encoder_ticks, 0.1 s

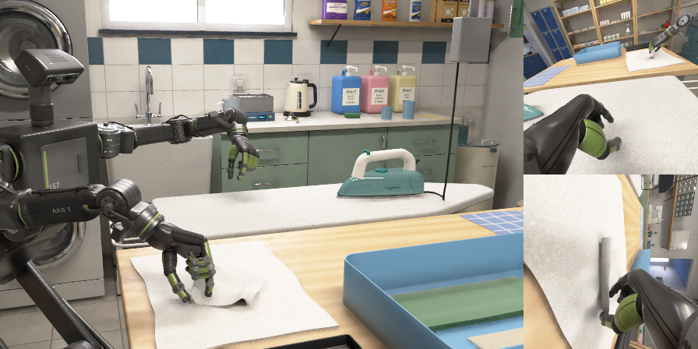R joints 85 35 -70 50 80 -49 -64, 748 -312 21, 55 -36 -75, 49 87 -5, 17, tips 15 24 124, 15 69 125, 6 43 75, -10 40 67, -21 39 59. L joints 80 80 -66 98 118 -60 -2, 469 323 69, -5 -46 -89, -91 38 -14, 17, tips 15 -24 124, 15 -69 125, 6 -43 74, -10 -40 66, -21 -39 60. Torso joints 278. Camera 1248 -1046 462, -44 87 -24, 89 45 1
3014,2443,1248,2614,2963,1488,1319,17,15,24,124,15,69,125,6,43,75,-10,40,67,-21,39,59,2956,2963,1297,3166,3396,1360,2024,17,15,-24,124,15,-69,125,6,-43,74,-10,-40,66,-21,-39,60,278

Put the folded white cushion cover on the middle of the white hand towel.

3017,2426,1252,2583,2968,1490,1301,17,15,24,124,15,68,125,6,43,75,-10,40,67,-21,39,59,2956,2963,1297,3166,3396,1360,2024,17,15,-24,124,15,-70,125,6,-43,74,-10,-41,65,-21,-39,59,278
